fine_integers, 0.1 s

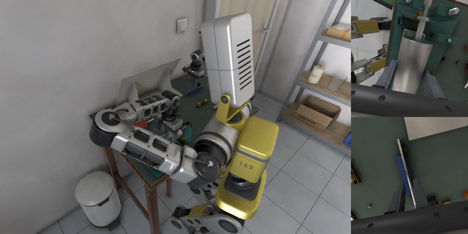R 428 -541 74, 0 0 -100, 95 -32 0, 17. L 275 33 146, 0 -1 -100, 96 -29 1, 49. Base. Camera -56 574 805, 37 -66 -65, -86 -50 2
42756,-54130,7434,-25475,-18318,33,1733,27461,3322,14647,25159,18580,-77,4932,0,0,0

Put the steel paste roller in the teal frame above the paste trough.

42751,-54131,7426,-25475,-18318,33,1733,27381,3263,11147,25168,18576,-84,3931,-25,0,-4
